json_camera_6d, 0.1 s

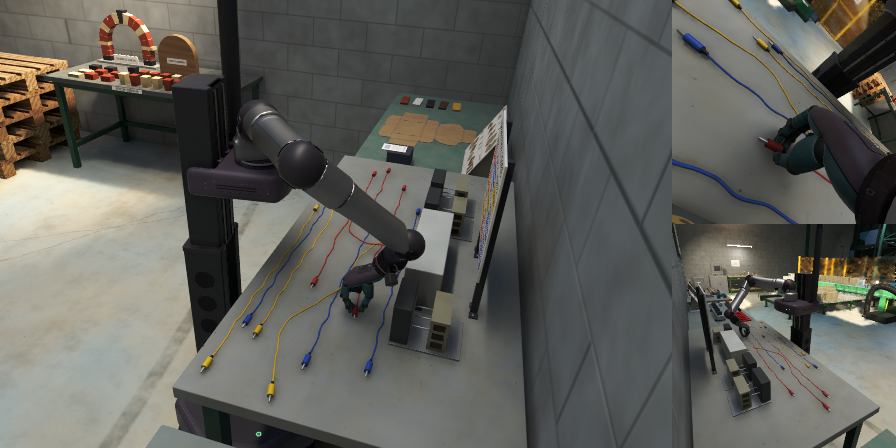R 52 218 1291, -5 86 51, -98 -15 16, 10, tips 15 32 125, 24 58 126, 6 55 126, -10 40 66, -21 39 60. Base. Camera 855, 5 -86 -51
{"arm": {"position": [0.052, 0.218, 1.291], "rotation": [-0.215, 0.486, -0.847, -0.975, -0.155, 0.159], "gripper": 0.010, "thumb": [0.015, 0.032, 0.125], "index": [0.024, 0.058, 0.126], "middle": [0.006, 0.055, 0.126], "ring": [-0.010, 0.040, 0.066], "little": [-0.021, 0.039, 0.060]}, "base": [0.000, 0.000, 0.000]}

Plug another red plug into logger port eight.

{"arm": {"position": [0.053, 0.220, 1.292], "rotation": [-0.215, 0.487, -0.846, -0.975, -0.152, 0.160], "gripper": 0.000, "thumb": [0.017, 0.051, 0.119], "index": [0.022, 0.047, 0.123], "middle": [0.005, 0.050, 0.122], "ring": [-0.010, 0.040, 0.063], "little": [-0.021, 0.039, 0.057]}, "base": [0.000, 0.000, 0.000]}
